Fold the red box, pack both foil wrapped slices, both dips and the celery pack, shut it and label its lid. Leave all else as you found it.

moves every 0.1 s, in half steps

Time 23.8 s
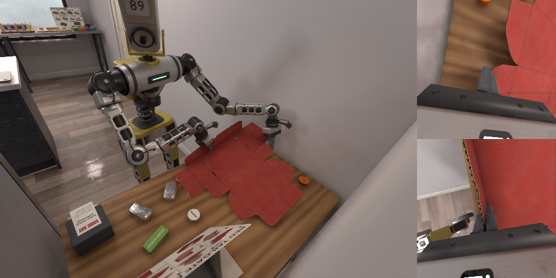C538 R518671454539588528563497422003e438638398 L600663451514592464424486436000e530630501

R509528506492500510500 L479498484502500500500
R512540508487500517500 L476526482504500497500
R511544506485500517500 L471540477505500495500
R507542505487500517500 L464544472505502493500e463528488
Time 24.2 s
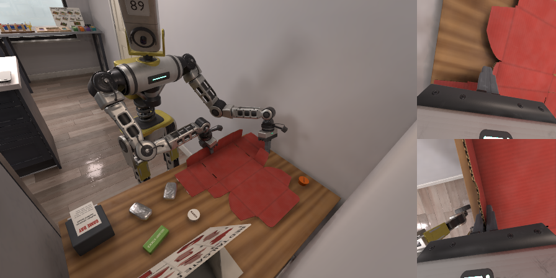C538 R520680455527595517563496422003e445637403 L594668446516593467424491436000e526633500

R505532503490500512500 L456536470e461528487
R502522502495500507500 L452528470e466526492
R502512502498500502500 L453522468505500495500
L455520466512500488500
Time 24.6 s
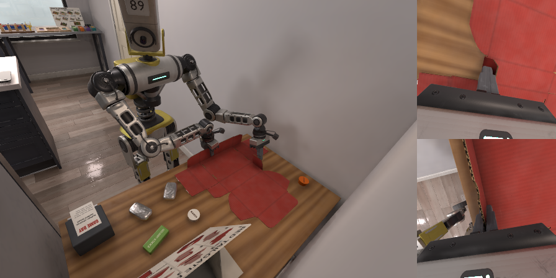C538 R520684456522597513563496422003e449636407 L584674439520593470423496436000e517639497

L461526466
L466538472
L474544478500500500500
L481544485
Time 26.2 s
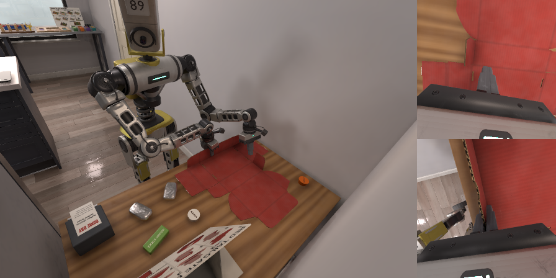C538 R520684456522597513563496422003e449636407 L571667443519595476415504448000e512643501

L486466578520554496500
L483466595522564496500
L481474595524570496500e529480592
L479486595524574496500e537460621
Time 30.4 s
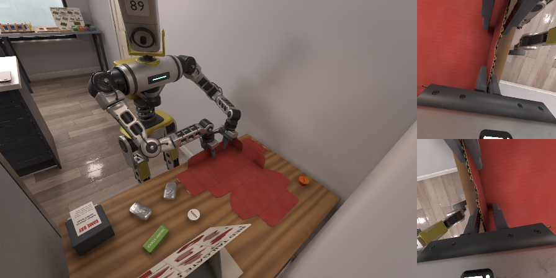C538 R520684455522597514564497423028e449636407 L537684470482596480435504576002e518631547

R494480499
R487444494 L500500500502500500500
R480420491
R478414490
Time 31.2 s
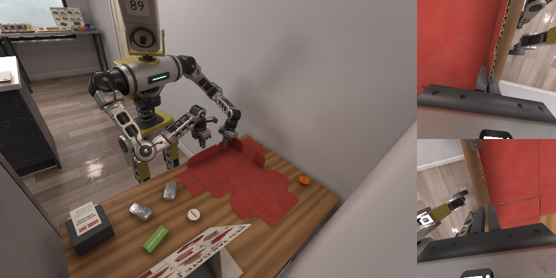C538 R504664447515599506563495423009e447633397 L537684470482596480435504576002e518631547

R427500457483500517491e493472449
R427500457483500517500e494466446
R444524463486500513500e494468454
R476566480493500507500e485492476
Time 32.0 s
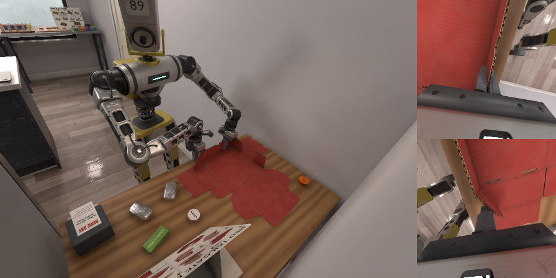C538 R499675432504600495564493423000e444625385 L537684469483596480434504575002e518631547

R568500485
R569498508
R562498529
R551498547
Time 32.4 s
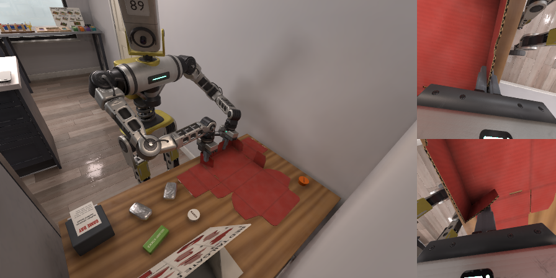C538 R513675435504600495564493423000e453622391 L537683470482596480434504575002e518631547

R534500561
R513500569
R500500557
R497500527
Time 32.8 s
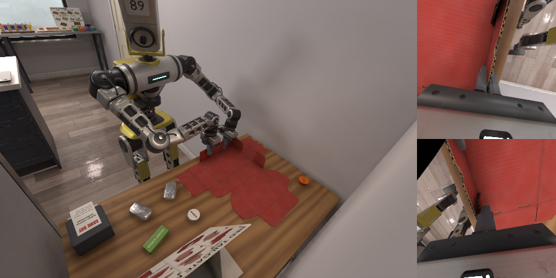C538 R516676447504600494564493423000e459622402 L537684470482596480436504576002e518630547

R502478500500502498500
R513438481499506496500
R519428458500528490500
R518452434505562481500
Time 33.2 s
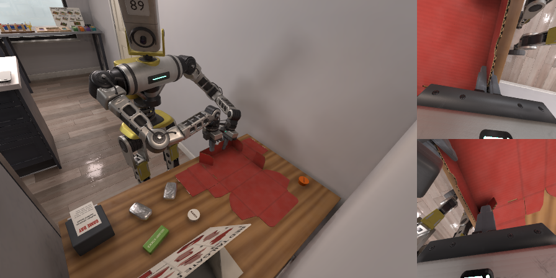C538 R519664441510599493550489414000e460619399 L537684470482596480436504577002e518631547

R517474416507584474500
R516482412509588472500
R516486412511588472500e457518463
R515494408515590473500e455520468
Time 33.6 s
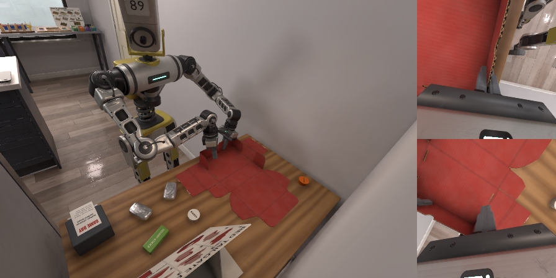C538 R523660421525596490482494402000e451623390 L537684470482596480436504576002e518631547

R513502404521588472500 L502494502498498502500
R508510401527584471500 L502482502495498507500
R500518402527572473500 L502474502492500512500
R492530404526554475500e427536489 L503470504490500514500
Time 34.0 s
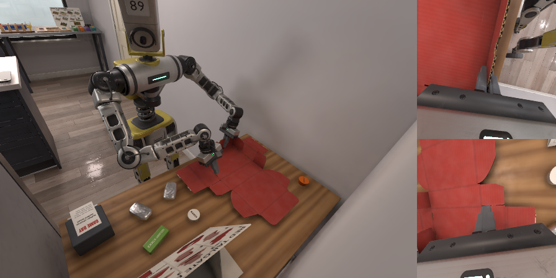C538 R524663399539592490432521430000e438630385 L537679470477594476435503576002e519629548

R483538410520532478500 L503476504490500512500
R474546415514514479500 L502484502493500507500
R481548442509504484500 L500490500497500505500
R501550482 L500496500
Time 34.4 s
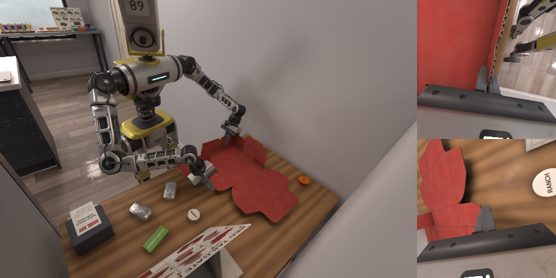C538 R520673384550587495428537441000e422635382 L538676470472592472435503576002e519628550

R513538506 L500500500498500502500
R509518506
R500504502
L500500500
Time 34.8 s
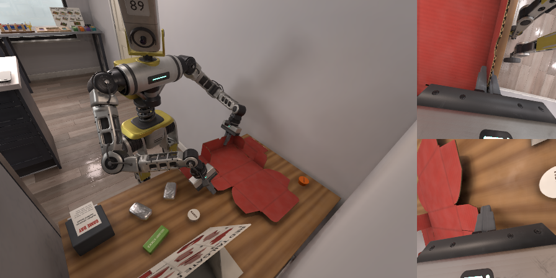C538 R521677385550587495429537441000e422637384 L538676470472592472435503576002e519628550

hold
hold
R509522506
R517540513
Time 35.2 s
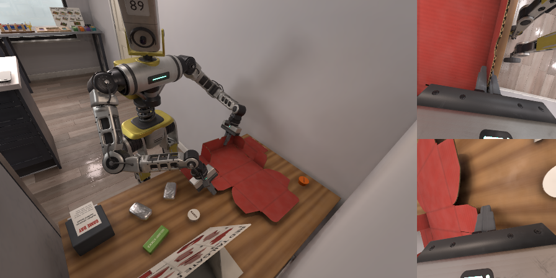C538 R523680386549587495429537441000e423637385 L538676470472592472435503576002e519628550

R517518517
R517484513
R517464513 L498502498
R517458517 L495506497502502500500
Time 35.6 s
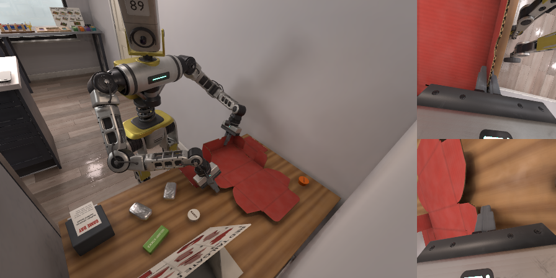C538 R526677389550587494428537441000e427637386 L538677471473592472434503575002e519628550

R522464520495500505500 L493516497505502495500
R529476523490500512500 L495522495506502491500
R536492528487500517500 L495526497508502490500
R541500535483500519500 L497524496509502492500
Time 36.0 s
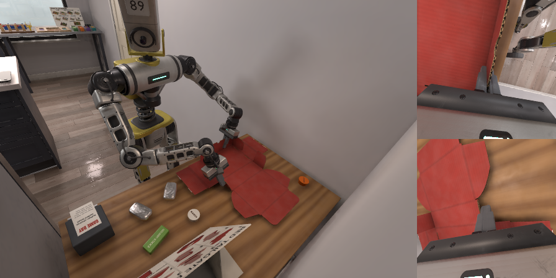C538 R533673394541590487426525438000e438634389 L537681470480596478435503576002e519629548

R540504539484500521500 L498518498505502495500
R536506542485500519500 L498512500502502498500
R538510542490500512500
R539514537
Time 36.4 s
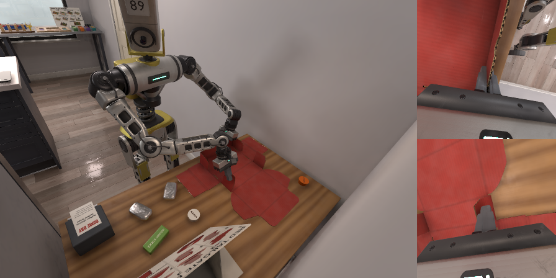C538 R542675403530593478423510437000e453628400 L537684470482596480435504576002e519630547

R536524532
R534534530
R527540524
R517540515
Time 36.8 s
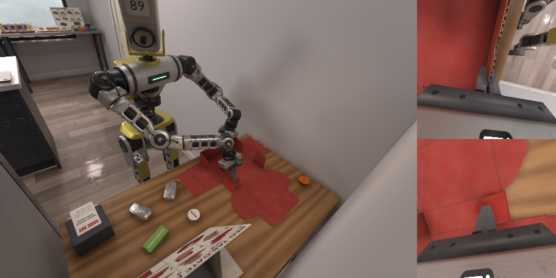C538 R549683409530593478423510437000e461625409 L537684470482596480435504576002e519630547

R507528507
R504508501496492503500 L500500500502502500500
R504482491480462514500
R506460479464430527500
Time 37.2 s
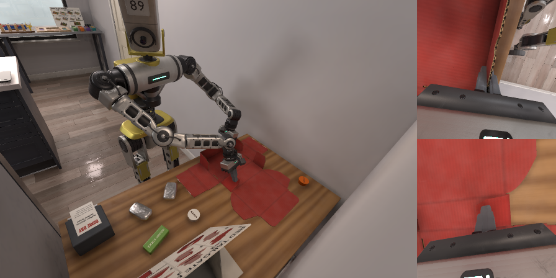C538 R550682408528593474438497422000e463622411 L537683470482596480435504576002e519630547

R508456468459412532500e523458482
R509466462461408532500
R503478453463408531500
R495486450465406531500 L500502500
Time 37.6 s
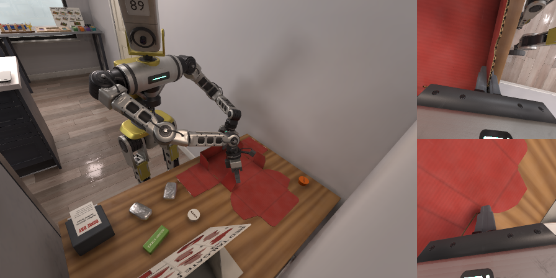C538 R551675399527590466507463407000e466615406 L537684470482596480435504576002e519630547

R482496446467404531500 L500508500
R471504451471412530500 L498512500
R468498481484446521500 L498512500
R472488515e484498470
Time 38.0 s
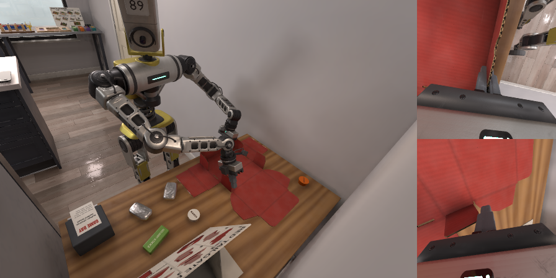C538 R545674393529589466557455431000e460616394 L537684470482596480435504576002e519630547

R472480536503498504500
R467476543505500505500
R466476547505500505500
R466478547505502503500 L502512498502498498500
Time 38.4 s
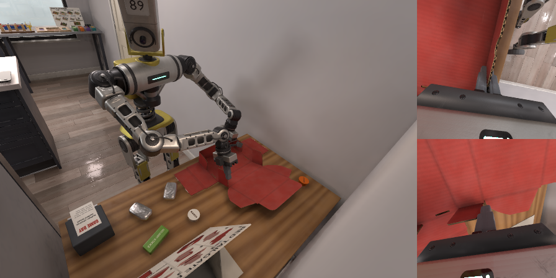C538 R538668400527590467558457431000e457616390 L536684470481596481437503578003e519630547

R465486551 L502512498502496498500
R463494552
R460504550
R464516545
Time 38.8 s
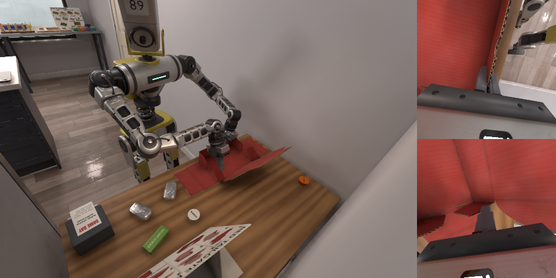C538 R530666411528590467558457431000e455618389 L536684470481596481437503577002e519630547

R468524538
R475528531
R482530522503500504500
R486528515
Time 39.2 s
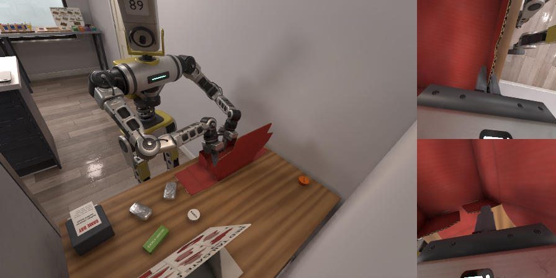C538 R525669417527591468559458430000e453621390 L536684470481596481437503577002e519630547

R495524505
hold
hold
R503516493 L502506498500496498521
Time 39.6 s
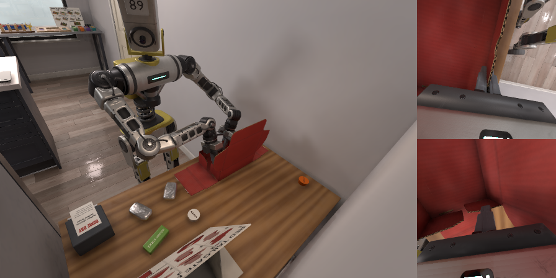C538 R524669418527591469559459430000e453622391 L536684470482596481437503577003e519630547

R503518493 L502492500500496498540
L503452514e503484518
L503416530502494500500
L516410530500482500500
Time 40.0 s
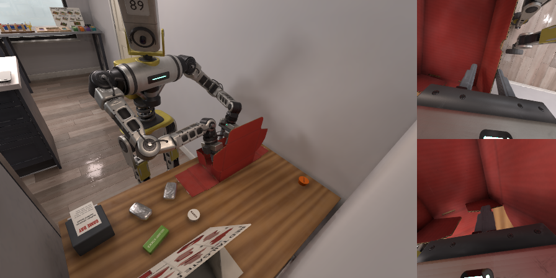C538 R524670418527591469559459430000e453622391 L537672474483597480433504574042e520626551

L530418519496464499500
L542444508491434498500
L551474501487410498504e471508520
L555488498487400498500e463528509
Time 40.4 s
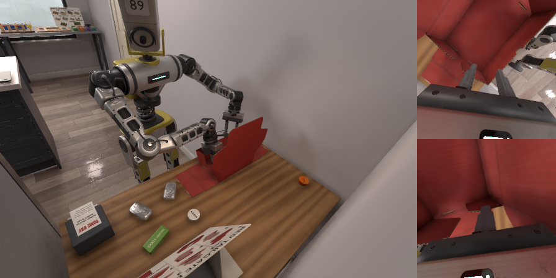C538 R524670418527591469559459430000e453622391 L547661476500595468404509528047e518623557

L555494500487396498500e463536497
L555504498484396499497e461544485
L550520497482402499495e454552474
L537552491478422502500
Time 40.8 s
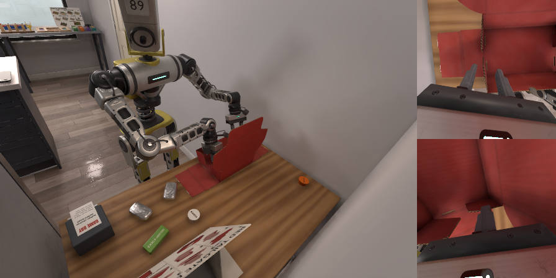C538 R524670418527591469559459430000e453622391 L558664475526590465412508453041e509632554

L523580483476446502500
L517590481482470503500
L515582481492488501500
L516556479
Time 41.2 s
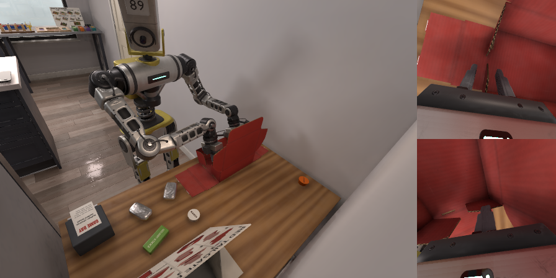C538 R524670418527591469559459430000e453622391 L562682472532587462423500436041e499641548

L520528476500500500496
L522514476500500500500
L522512474500500500492
L520518474
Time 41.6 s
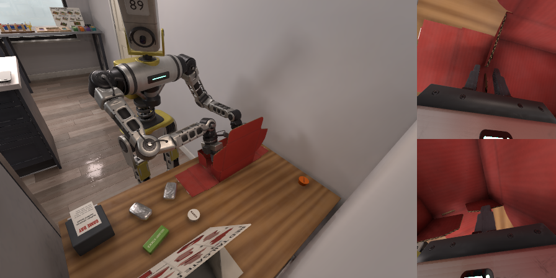C538 R524670418527591469559459430000e453622391 L567684466532587462424500436029e502643542

L518522476
L510518486
L502514498500500500470
hold
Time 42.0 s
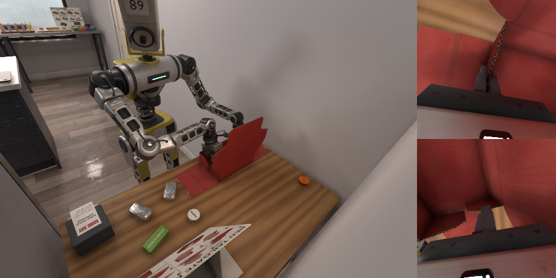C538 R524670418527591469559459430000e453622391 L569685463532587462423500436003e504643538

hold
hold
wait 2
R495484497509530492500
R483460495519558482500
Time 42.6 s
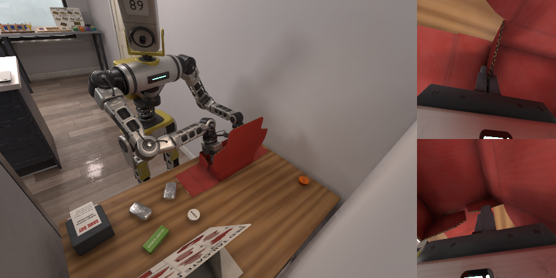C538 R523669418526591469551459424000e452623391 L569685463532587462423500436002e504644538

R456462484532570474500
R429484468543576468500
R415494461548578465500e377554462
R415494461548578463500e365548472
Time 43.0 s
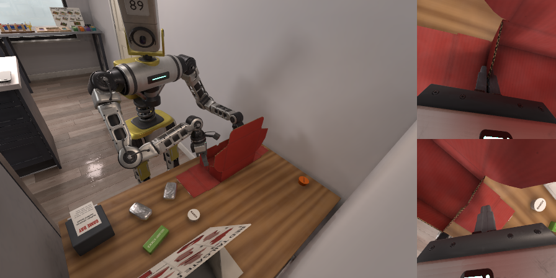C538 R509663412533592481493482402000e433633385 L569685463532587462424500435002e504644538

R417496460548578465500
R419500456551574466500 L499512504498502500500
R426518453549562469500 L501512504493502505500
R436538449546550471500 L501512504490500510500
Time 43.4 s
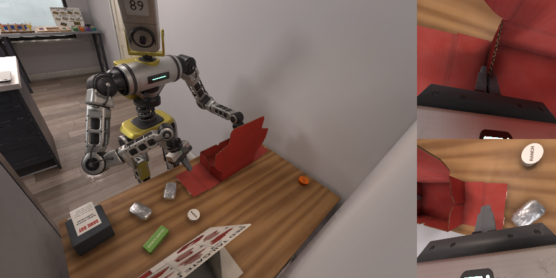C538 R491664402550587493444526421000e400639384 L569685463530587460423497436002e505643538

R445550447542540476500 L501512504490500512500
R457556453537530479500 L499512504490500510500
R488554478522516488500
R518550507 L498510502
